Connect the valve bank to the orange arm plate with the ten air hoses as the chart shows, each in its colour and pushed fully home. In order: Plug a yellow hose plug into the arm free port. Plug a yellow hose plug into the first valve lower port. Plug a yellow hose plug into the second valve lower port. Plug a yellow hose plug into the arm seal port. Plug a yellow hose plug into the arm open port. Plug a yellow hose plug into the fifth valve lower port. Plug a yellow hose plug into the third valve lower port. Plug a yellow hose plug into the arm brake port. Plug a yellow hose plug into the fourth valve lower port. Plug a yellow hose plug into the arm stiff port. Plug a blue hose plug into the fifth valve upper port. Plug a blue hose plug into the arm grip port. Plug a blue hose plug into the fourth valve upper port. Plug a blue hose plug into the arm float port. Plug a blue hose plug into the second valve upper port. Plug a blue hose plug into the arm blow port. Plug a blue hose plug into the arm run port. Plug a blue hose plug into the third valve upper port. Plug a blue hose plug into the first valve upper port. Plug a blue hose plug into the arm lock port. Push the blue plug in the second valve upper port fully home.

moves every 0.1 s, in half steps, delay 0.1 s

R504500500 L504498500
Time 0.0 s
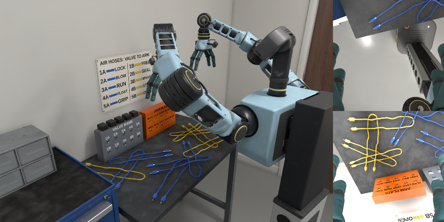C522 R542558557501600499420500440112t519434631i519566631m481566631r481434631e607540537 L496568470501600500580500560112t519566631i519434631m481434631r481566631e508543401

R504496500 L504494500
R504484500e498486500 L504484500e500484502
R504468498e500470500 L504468500e500468500
R504450498e498454500 L504450498e500452502
R506436498e490448490 L504436498e502442504
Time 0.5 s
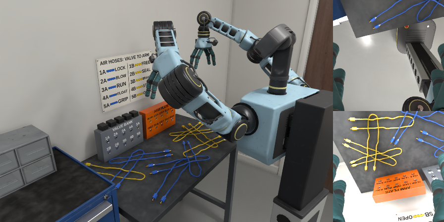C522 R542554557501600499420500440112t519434631i519566631m481566631r481434631e607536537 L496564470501600500580499560112t519566631i519434631m481434631r481566631e508539401

R506434498e488444486 L504432498e502438504
R504434498e488444484 L504432500e502438504
R504438500e492444492 L502438500e500440504
R504442500e496444500 L504442500e498442502
R504442500e498444500 L504442500e498442502
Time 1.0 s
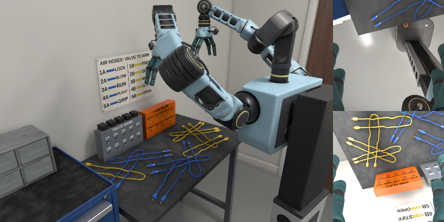C522 R542541557501600499420500440112t519434631i519566631m481566631r481434631e606524535 L496551470501600500580499560112t519566631i519434631m481434631r481566631e509527402

R504444500e500444504 L504442500e498442500
R504440498e498442500 L504440500e500440502
R504442498e498444502 L504440498e500440500
R504448498e504444510 L504448498e498444500
R506462500e510452514 L504460498e496456498
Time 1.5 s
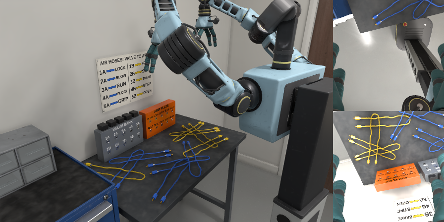C522 R542529557501600499420500440112t519434631i519566631m481566631r481434631e606513536 L496539470501600500580499560112t519566631i519434631m481434631r481566631e509515401

R506478500e508470512
hold
hold
hold
hold
hold
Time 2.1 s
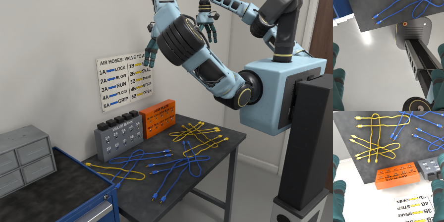C522 R542527557501600499420500440112t519434631i519566631m481566631r481434631e607509537 L496537470501600500580499560112t519566631i519434631m481434631r481566631e508512401

hold
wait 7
R504500498500498502500
R498504496496494504500
R490510490492484508500
R478520484486474512500
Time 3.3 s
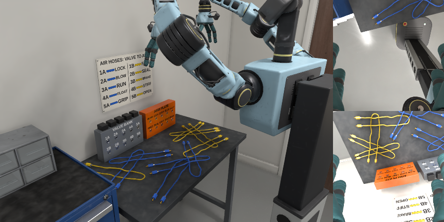C522 R542527557500600499421499438112t519434631i519566631m481566631r481434631e608509538 L496537470501600500580499560112t519566631i519434631m481434631r481566631e508512401

R466526474480460518500
R456528465474450526500
R447528455469438538500e505534542
R443520443465430550500e511540552
R441504433461424565500e515548560
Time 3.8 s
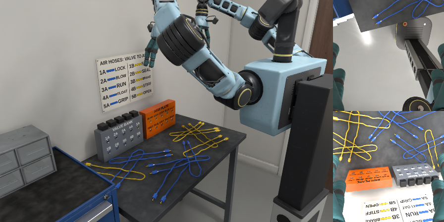C522 R533532550487597481446477419112t519434631i519566631m481566631r481434631e608514544 L496537470501600500580499560112t519566631i519434631m481434631r481566631e508512401

R445482427459422579500e517554564
R451452427459422593500e521564566
R463420433460426611500e527572570
R479384448460434627500e535584570
R501364462458444641500e539602571
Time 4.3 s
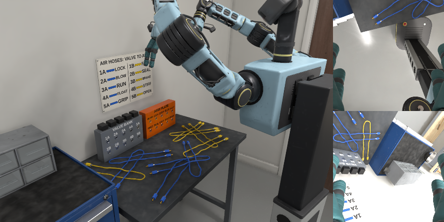C522 R522526535458570443516444419112t519434631i519566631m481566631r481434631e612526557 L496537470501600500580499560112t519566631i519434631m481434631r481566631e508512401

R524372474452454645500e535626568
R544390487448466645500e533648560
R562406513442482641500e535668546
R583414549440504637500e544678529
R605424589438528629500e552682513
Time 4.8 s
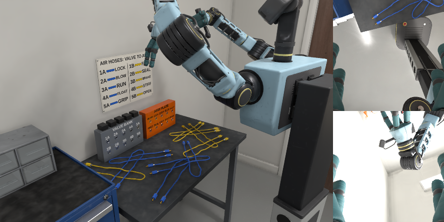C522 R527502531445495417581473448112t519434631i519566631m481566631r481434631e619553568 L496537470501600500580499560112t519566631i519434631m481434631r481566631e508512401

R624440624438552617500e566680497
R640464652439574603500e580678479
R650494666443592583500e591668463
R654526666449606561500e601656447
R652554654456614537500e611642430
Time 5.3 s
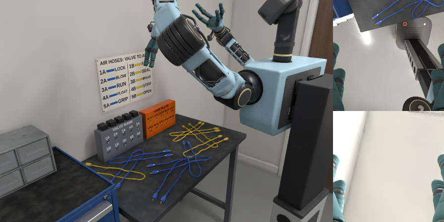C522 R551492558447427457560504420112t519434631i519566631m481566631r481434631e636586565 L496537470501600500580499560112t519566631i519434631m481434631r481566631e508512401

R646578634464616512500e619622418
R634600614468614484500e625600410
R615622592467606454500e631576404
R591644559471594428500e633552402
R562664523475572404500e629526406
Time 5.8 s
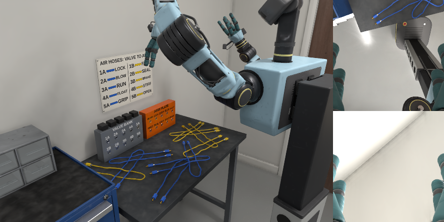C522 R577509585437426522485483403112t519434631i519566631m481566631r481434631e663605548 L496537470501600500580499560112t519566631i519434631m481434631r481566631e508512401

R532674506459538397500e603504431
R510674502435508405500e570488465
R504686502411492413500e550476489
R522728508401494409500e560466491
R556770509405504397500
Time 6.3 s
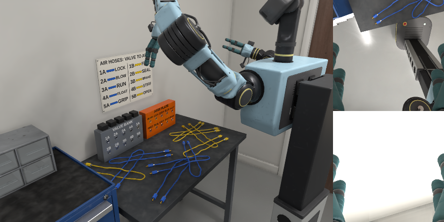C522 R582545588415491551453470417112t519434631i519566631m481566631r481434631e679604539 L496537470501600500580499560112t519566631i519434631m481434631r481566631e508512401

R592788499416508389500
R622774480426508389500e588432473
R637740462435506395500e580426481
R643702448441504403500e568420489
R639664440445502411500e554424499
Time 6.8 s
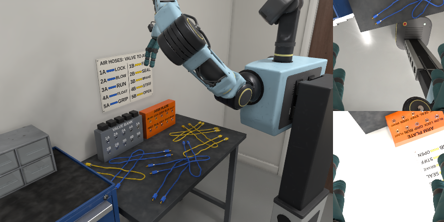C522 R602599586441571537428473436112t519434631i519566631m481566631r481434631e695593532 L496537470501600500580499560112t519566631i519434631m481434631r481566631e508512401

R633628438451500419500e542430505
R621598438457498429500e530438510
R607572445463496441500e524444512
R591552451469496450500e518452512
R573534461473496460500e512462514
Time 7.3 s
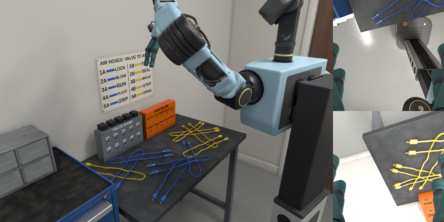C522 R627623575484598510420493440112t519434631i519566631m481566631r481434631e702582532 L496537470501600500580500560112t519566631i519434631m481434631r481566631e508512401

R554522471482498470500e506470512
R536514482488498480500
hold
R508502494
hold
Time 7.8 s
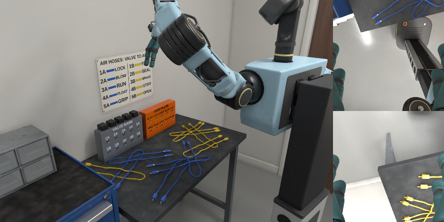C522 R636627570500600500420500439112t519434631i519566631m481566631r481434631e703579533 L496537470501600500580500560112t519566631i519434631m481434631r481566631e508512401

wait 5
R502498496
hold
hold
hold
hold
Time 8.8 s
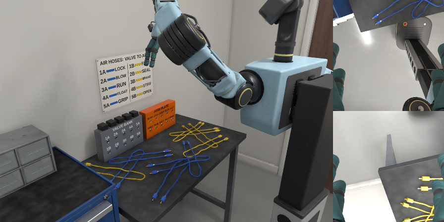C522 R636627569500600500420500439112t519434631i519566631m481566631r481434631e703579533 L496537470501600500580500560112t519566631i519434631m481434631r481566631e508512401

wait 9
L502500498
L500504504502496500500
L498512512504490496500
L494522522508480494500
L490532534512470488500
L487544546516460486500e492502508
L483556558518448480500e492502510
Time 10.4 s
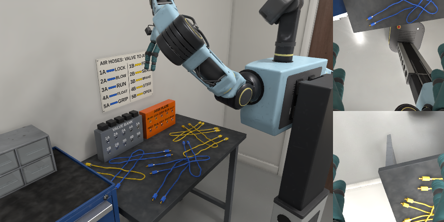C522 R636627569500600500420500439112t519434631i519566631m481566631r481434631e703579533 L495541476506600505571492570112t519566631i519434631m481434631r481566631e507513402

L479566568520436476500e490504512
L473578576522422472500e486506512
L465586580524410466500e484510512
L459598583525400462500e482512512
L449608583525390458500e480516512
